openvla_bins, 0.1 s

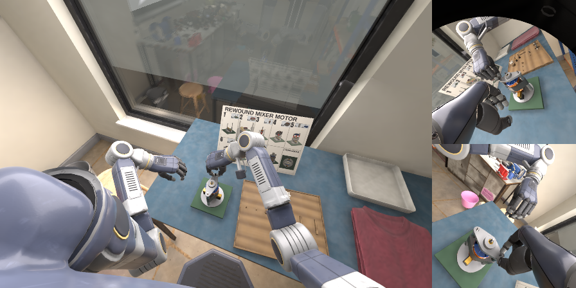R 0 127 688, 0 63 77, -100 -7 7, 0, tips 15 36 125, 16 58 126, 6 44 64, -10 42 57, -22 41 52. L -160 140 674, 20 59 78, -97 23 7, 19, tips 15 -30 125, 21 -64 125, 4 -65 126, -12 -65 122, -28 -67 109. Base. Camera 764, 0 -63 -77

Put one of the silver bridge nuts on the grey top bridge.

128 128 128 128 128 128 7 128 127 128 128 129 128 128 128 128 128 128 128 128 128 128 128 128 128 128 128 128 51 128 128 128 128 128 128 128 128 128 128 128 128 128 128 128 128 128 128
